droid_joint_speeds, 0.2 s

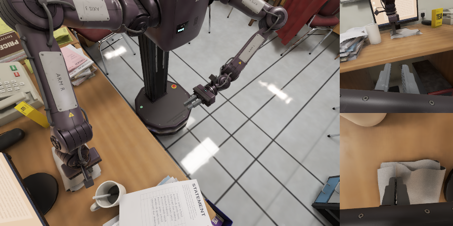R joints -19 121 -34 92 -36 18 -79, 323 -652 38, 0 -17 -99, 0 -99 17, 2. L joints 77 26 -126 103 24 17 -129, 359 -158 80, -9 -99 -14, -96 12 -26, 19. Torso joints 629. Camera 577 -499 712, -33 34 -88, 64 77 6

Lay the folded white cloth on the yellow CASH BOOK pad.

[0.12, 0.22, -0.05, 0.61, -0.08, -0.83, 0.36, 1.00, 0.00, -0.01, 0.00, 0.00, 0.00, 0.00, 0.00, 0.82, 0.000]
